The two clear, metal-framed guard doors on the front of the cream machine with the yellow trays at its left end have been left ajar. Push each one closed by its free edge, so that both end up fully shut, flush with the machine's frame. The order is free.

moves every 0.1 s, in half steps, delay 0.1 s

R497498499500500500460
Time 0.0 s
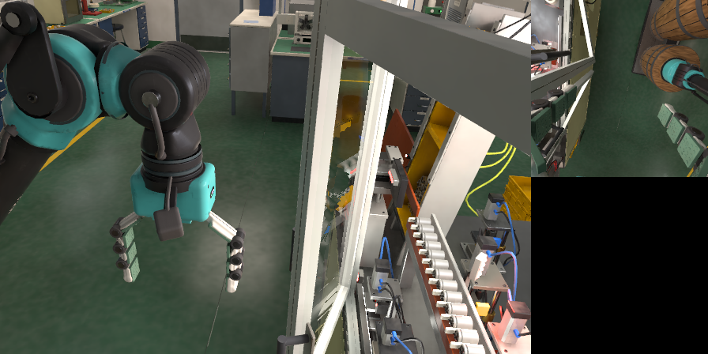C529 R478596355500600500400500510116

R500494500500498494460
R506490498501496485460
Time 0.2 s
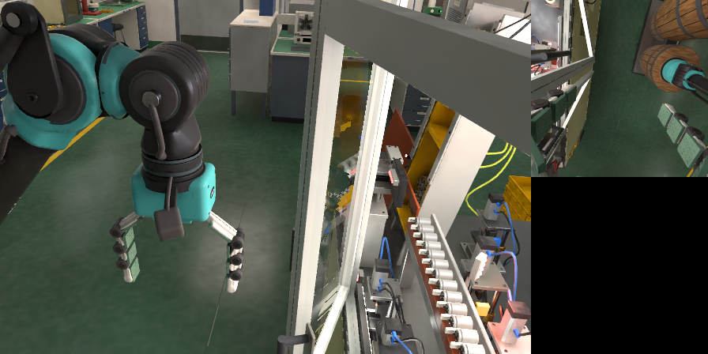C529 R478596355500600500400500510116

R510488499502492476500
R516486498502490470460
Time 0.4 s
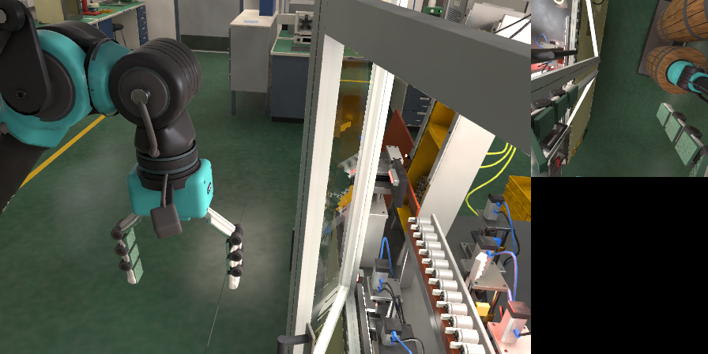C529 R479595355507600501401507508109

R516484498503488465460
R518484498504488463460
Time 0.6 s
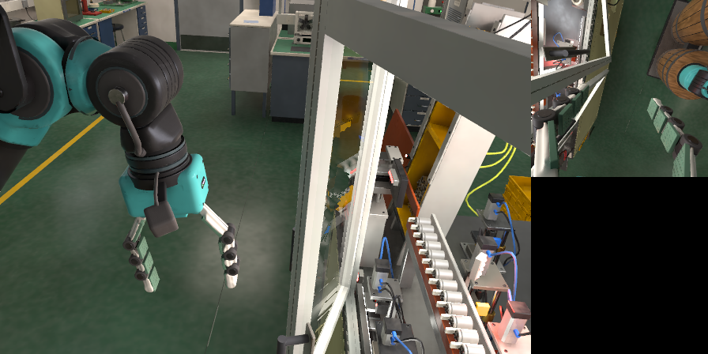C529 R481593355518598502402518504083

R518484498503490465460
R519484500503490465460
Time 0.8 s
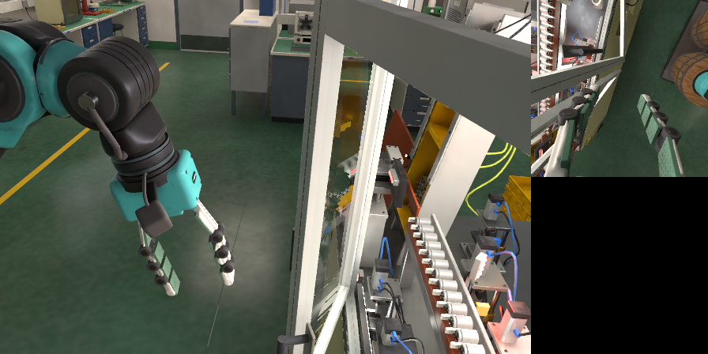C529 R483592354531595505405531500053

R519486500503488465460
R518488498503490465468
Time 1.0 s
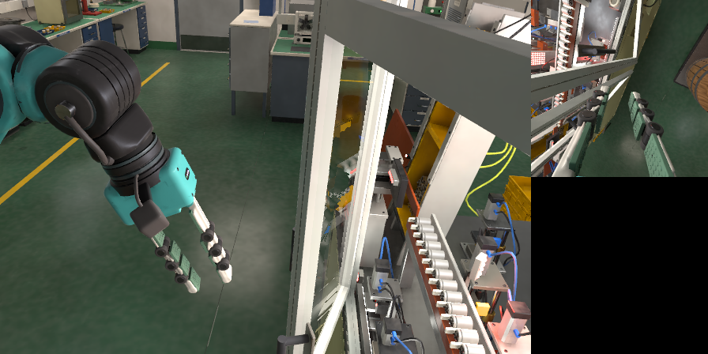C529 R486591355542591507409542497024

R519490500501490468500
R517490500502490470500
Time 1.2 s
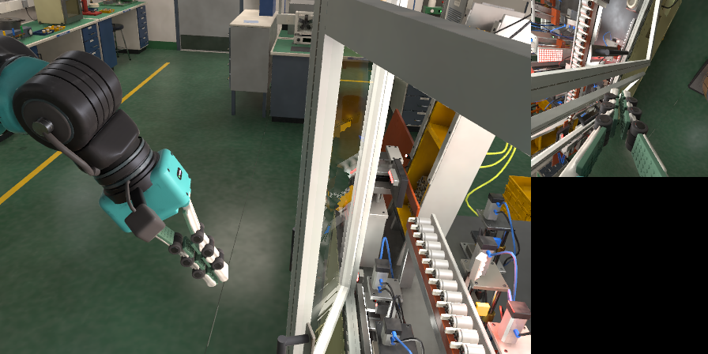C529 R488590355552585510415553494000

R517490500503490471500
R516490498503492471500
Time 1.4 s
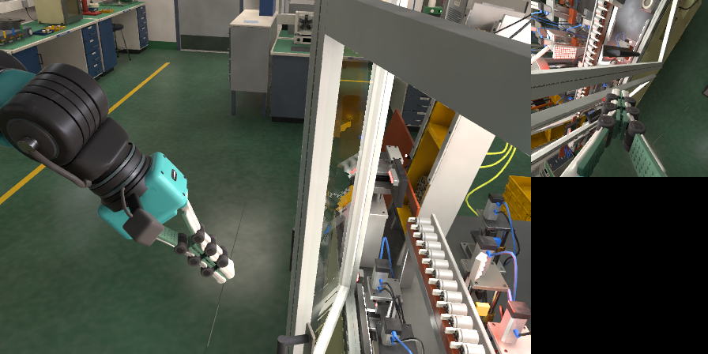C529 R490589355558580512420559492000

R519492500503492471500
R522492501502492474500
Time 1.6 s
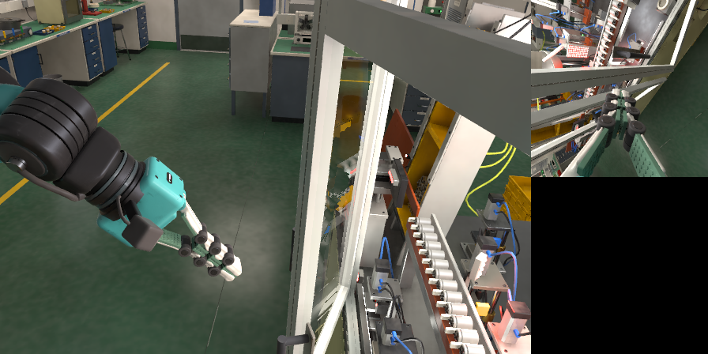C529 R492588355567572516428569490000

R524492502502492476500
R526492502502492476500
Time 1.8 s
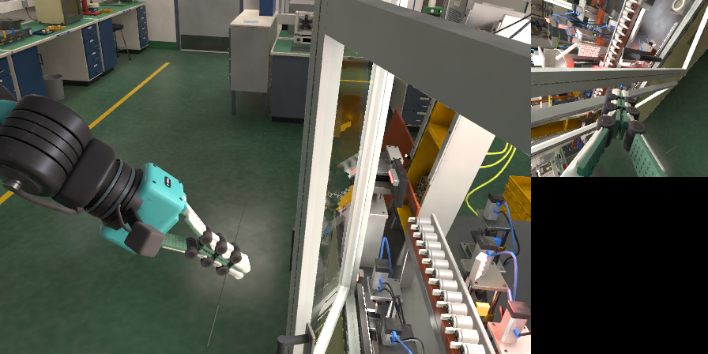C529 R495588355573566518435575488000

R529494503503494478500
R534494505502494480500
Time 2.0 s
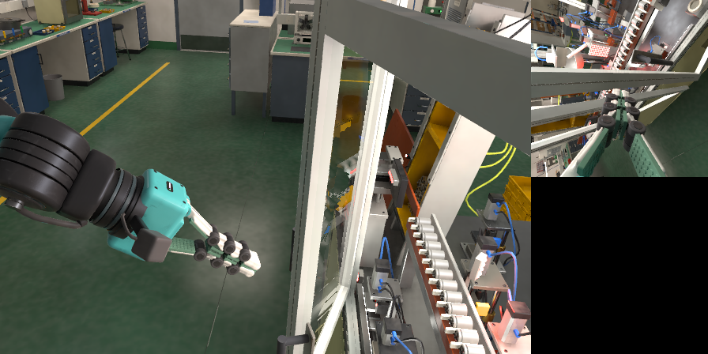C529 R498587355578559521443581487000

R539494508501494485500
R541496509500496489500
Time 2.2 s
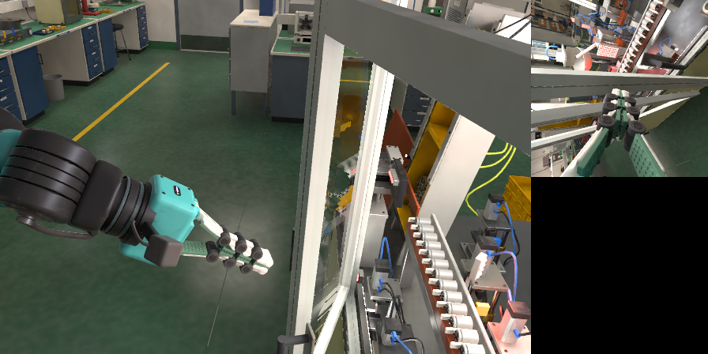C529 R502587356581554523448584486000

R543498508500498494500
R543498508501500496500
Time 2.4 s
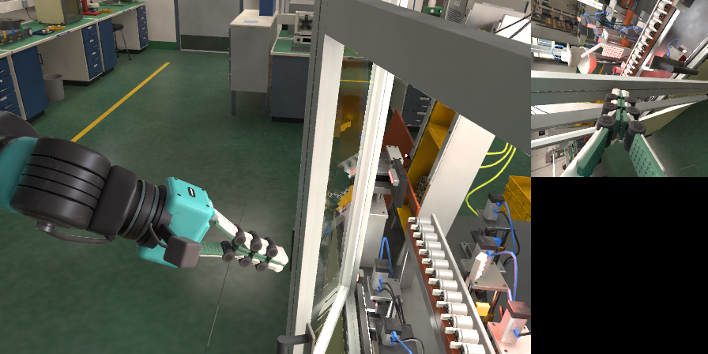C529 R506587357582551524451586486000

R548498509
R554498509
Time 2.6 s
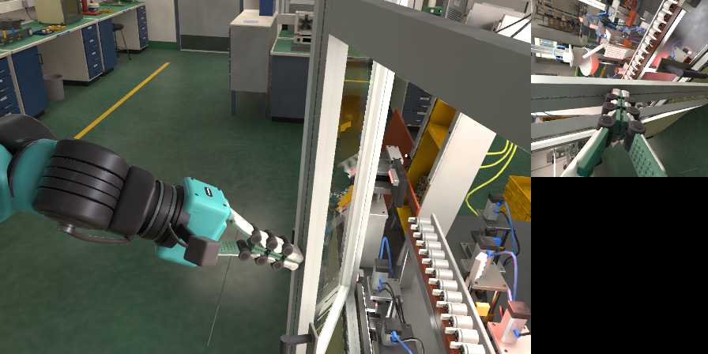C529 R512587358583550524452587486000

R558498507
R560496507
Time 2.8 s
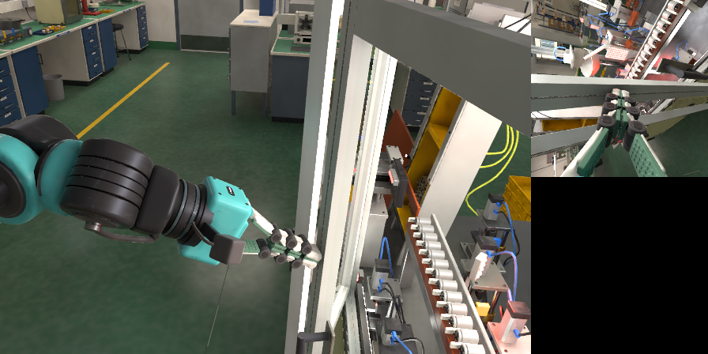C529 R518587359583550524452587486000

R559498505
R559498505
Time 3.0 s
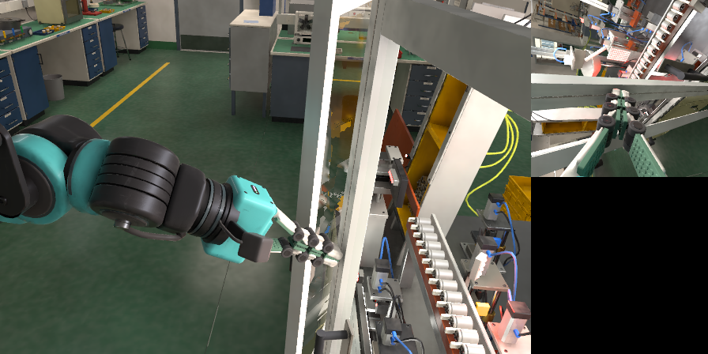C529 R525587360583550524452587486000

R560496502
R559496500
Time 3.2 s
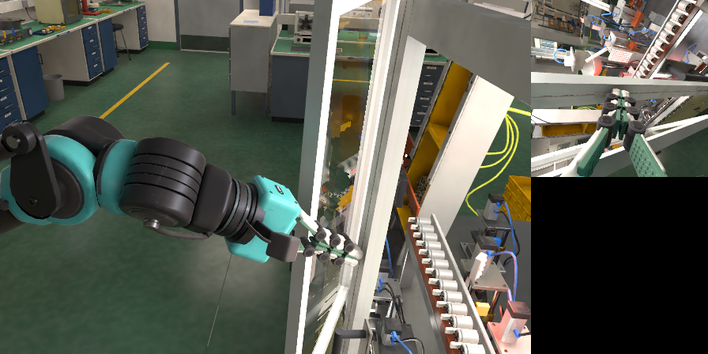C529 R532587361583550524452586486000

R552498499
R546498499
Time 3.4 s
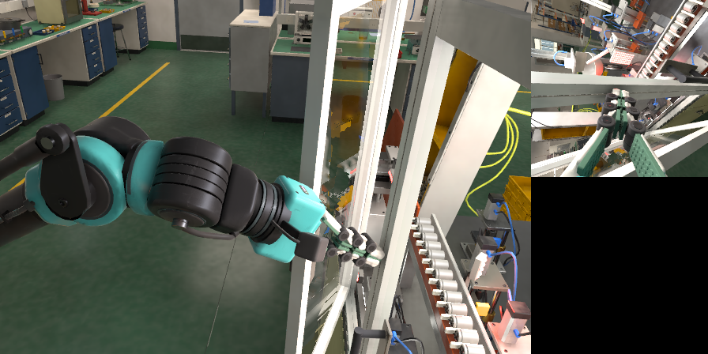C529 R538587361583550524452586486000

R537496498
R531496498
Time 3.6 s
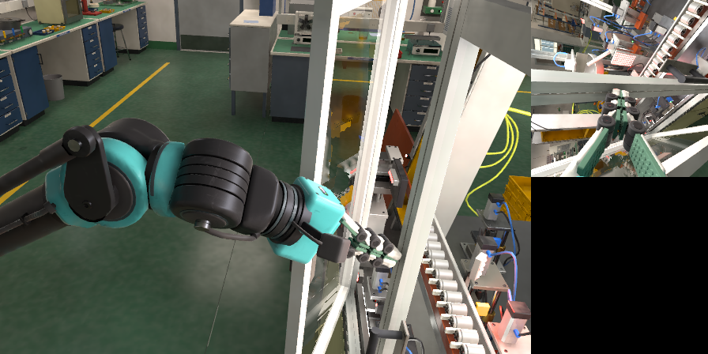C529 R543587361583550524452587486000

R522496497
R518498496
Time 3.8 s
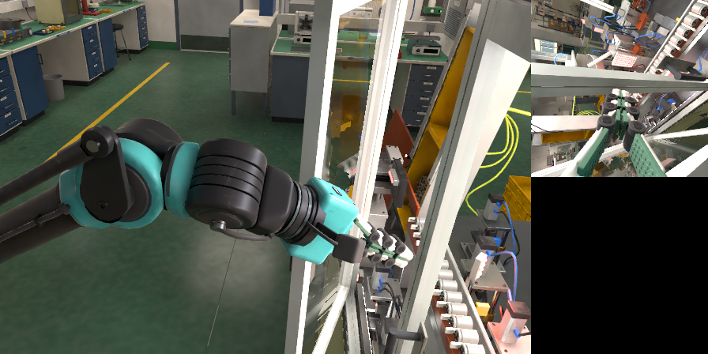C529 R547587361583550524452587486000

R509498497
hold
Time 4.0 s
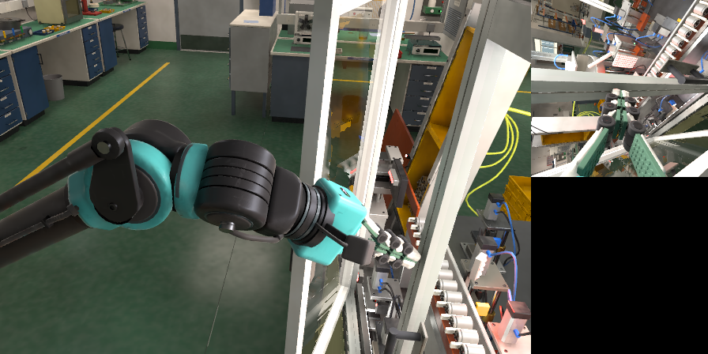C529 R549587361583550524452587486000

hold
R497496499
hold
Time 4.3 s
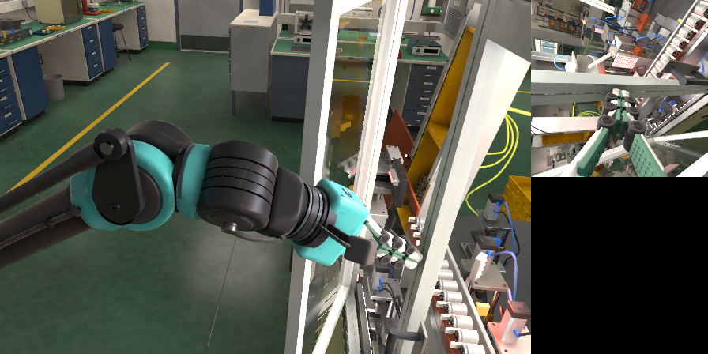C529 R549587361583550524452587486000

hold
R496494499
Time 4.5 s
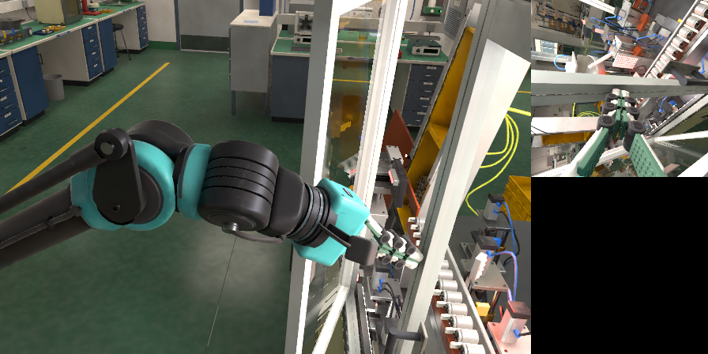C529 R549587361583550524452587486000

hold
hold
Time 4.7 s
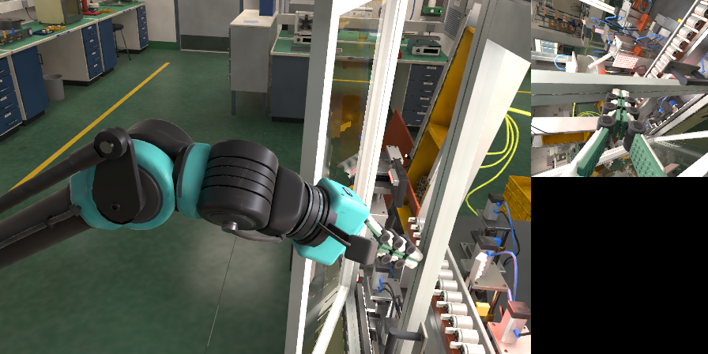C529 R549586361583550524452587486000

hold
R478496499
R455496499
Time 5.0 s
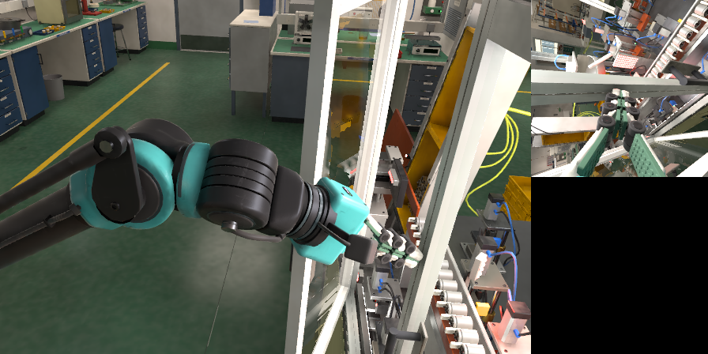C529 R549586361583550524452587486000

R426496500
R406498503
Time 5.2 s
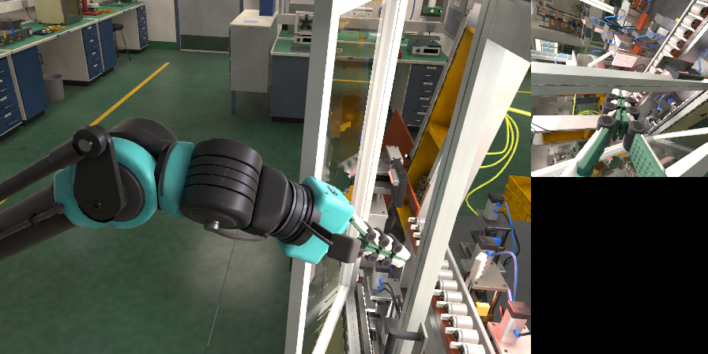C529 R543586360583550524452587486000

R394498505500502500500
R391498509500504500500
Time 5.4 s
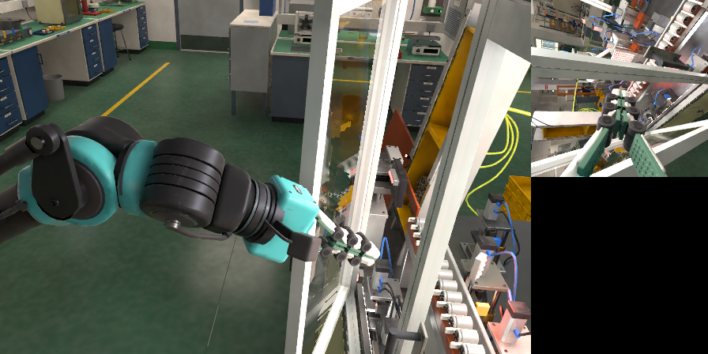C529 R532586361584549524452587486000

R391498517501508502500
R392498525499514503500
